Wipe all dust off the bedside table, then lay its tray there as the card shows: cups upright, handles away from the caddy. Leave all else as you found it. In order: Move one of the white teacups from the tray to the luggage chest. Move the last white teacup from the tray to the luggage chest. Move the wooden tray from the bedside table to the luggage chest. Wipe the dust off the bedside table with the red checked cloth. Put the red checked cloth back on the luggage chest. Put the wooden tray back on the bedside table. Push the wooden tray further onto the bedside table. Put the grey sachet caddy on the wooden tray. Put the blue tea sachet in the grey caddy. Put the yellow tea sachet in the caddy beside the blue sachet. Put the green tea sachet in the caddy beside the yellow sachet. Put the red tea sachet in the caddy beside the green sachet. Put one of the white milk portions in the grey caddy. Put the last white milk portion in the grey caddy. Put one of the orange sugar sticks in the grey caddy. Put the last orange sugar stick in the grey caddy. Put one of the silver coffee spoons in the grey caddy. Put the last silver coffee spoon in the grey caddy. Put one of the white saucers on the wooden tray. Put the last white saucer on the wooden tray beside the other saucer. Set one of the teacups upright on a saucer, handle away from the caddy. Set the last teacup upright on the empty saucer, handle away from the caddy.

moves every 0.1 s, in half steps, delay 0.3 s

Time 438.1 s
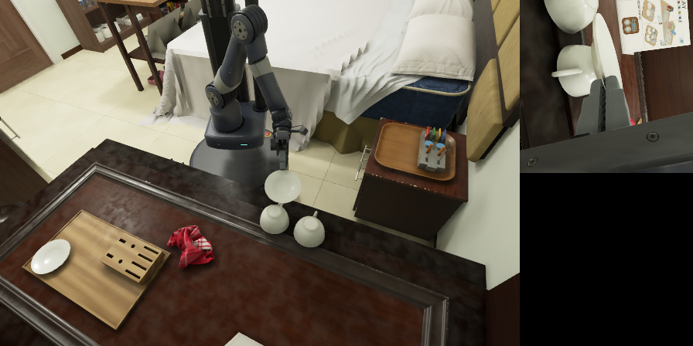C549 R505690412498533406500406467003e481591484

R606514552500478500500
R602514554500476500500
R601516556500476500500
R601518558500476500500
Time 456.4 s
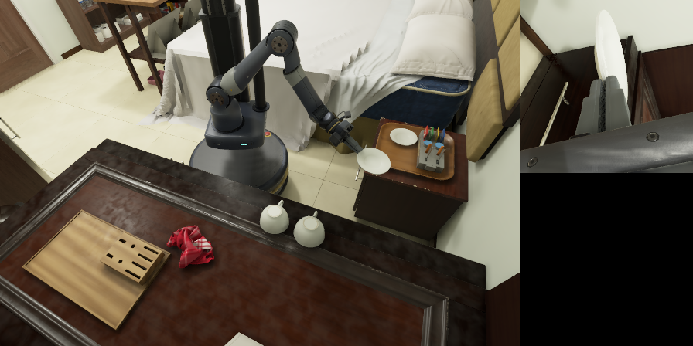C549 R584705445565533432523406476003e508608494

R580542563500480500500
R579542562500482500500
R579546564500482500500
R578550566500480500500
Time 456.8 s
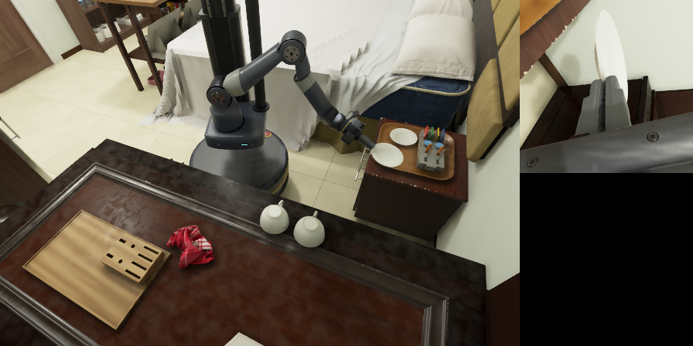C549 R603714459575533442526406480003e517619499

R578552566501480498500
R576552565500482497500
R559558552498486499500
R539566532500490500500
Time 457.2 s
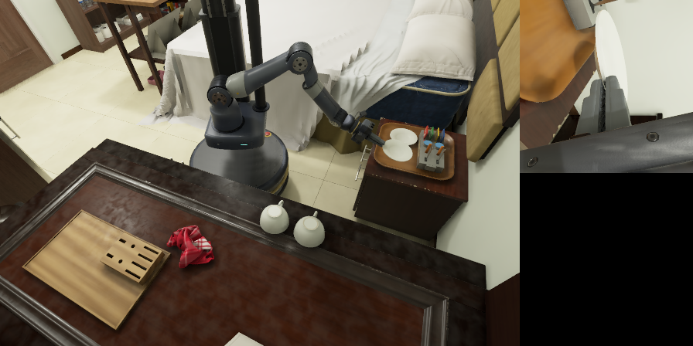C549 R622726476583534455529406484003e526637506

R518564516502494504500
R502554504504498508500
R497542498506500515500
R498528496510502520500
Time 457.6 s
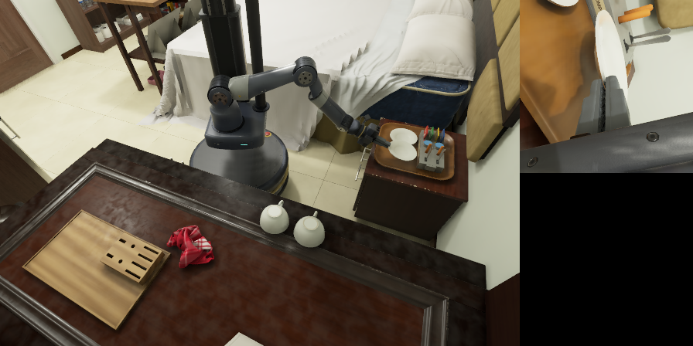C549 R632739484586534461531406486003e530649509

R500518500508500519500
R499514502508500513500
R497508500504500508500
R498502499503500502514
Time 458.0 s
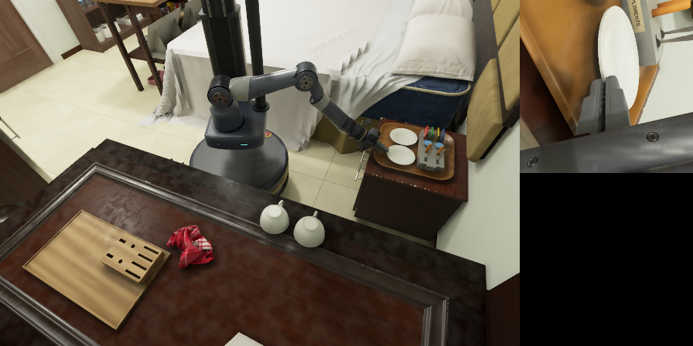C549 R632747484581546463542411481003e531654508

R500500500502500501510
R501496498
hold
hold
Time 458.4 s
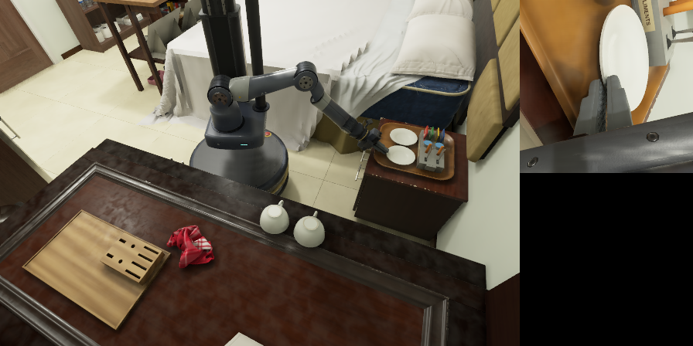C549 R632748484579550464546413479010e531654508

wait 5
R498498499
hold
hold
hold
R485490506
R470480513
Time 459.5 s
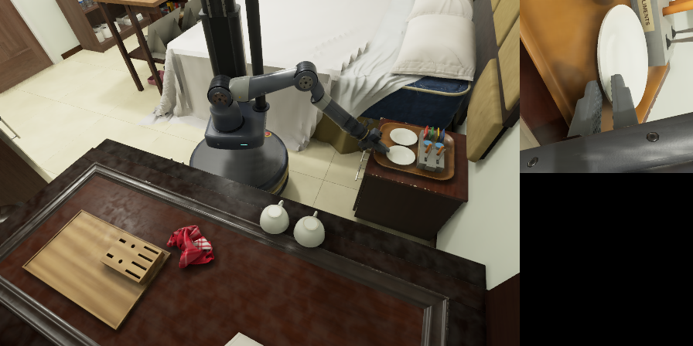C549 R632748484579550464546414479013e531654508

R461464518
R454450518
R449438504506510499500
R446434485510520500500
R447454460514530501500
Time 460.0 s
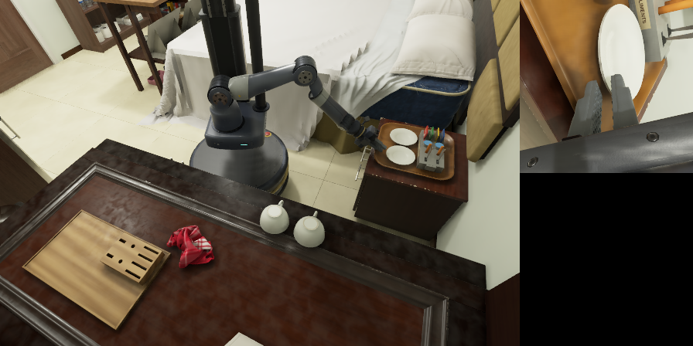C549 R627744486579550464546414479013e530647509

R448476446518538499500
R452488441521542498500
R453488442520542497500
R449488442519542494500
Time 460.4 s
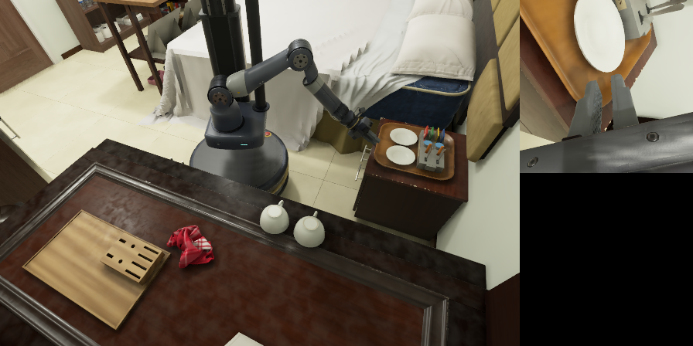C549 R616732483574553458542415468013e524631510

R447488440520542493500
R450488440519542492500
R450486440517544490500
R449486442517544490500
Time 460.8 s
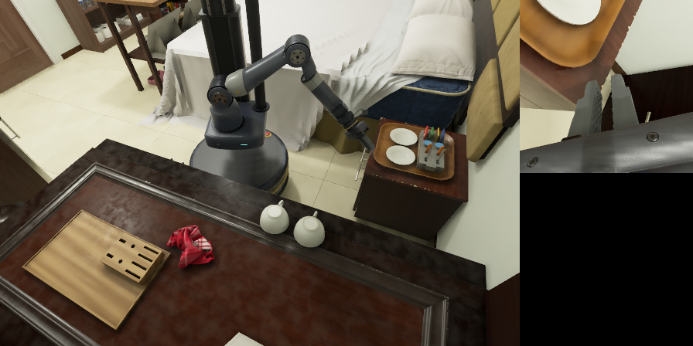C549 R605729471560558446526421445013e522626506

R450484443517542488515
R450484443515540486500
R449484444514540485500
R450482443512542484500
